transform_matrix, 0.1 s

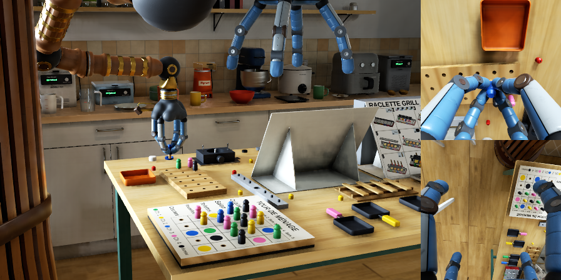R 580 92 477, 0 0 -100, 0 100 0, 195, tips 0 -110 179, 109 0 179, 0 109 179, -109 0 179. L 61 726 117, 0 1 -100, -99 11 0, 12, tips 0 16 177, 15 0 178, -1 -16 177, -16 0 178. Camera 748 -871 551, -31 92 -23, 95 32 0
right matrix: -1.000 0.000 -0.002 0.580 0.000 1.000 -0.003 0.092 0.002 -0.003 -1.000 0.477; gripper: 0.195; thumb: 0.000 -0.110 0.179; index: 0.109 0.000 0.179; middle: 0.000 0.109 0.179; ring: -0.109 0.000 0.179
left matrix: -0.110 -0.994 -0.002 0.061 -0.994 0.110 0.007 0.726 -0.007 0.003 -1.000 0.117; gripper: 0.012; thumb: 0.000 0.016 0.177; index: 0.015 0.000 0.178; middle: -0.001 -0.016 0.177; ring: -0.016 0.000 0.178

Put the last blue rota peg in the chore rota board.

right matrix: -1.000 -0.002 -0.002 0.581 -0.002 1.000 -0.002 0.092 0.002 -0.002 -1.000 0.477
left matrix: -0.111 -0.994 -0.001 0.094 -0.994 0.111 -0.002 0.679 0.002 0.001 -1.000 0.116; gripper: 0.000; thumb: 0.000 -0.007 0.162; index: -0.020 0.001 0.152; middle: 0.000 0.019 0.152; ring: 0.020 -0.001 0.151
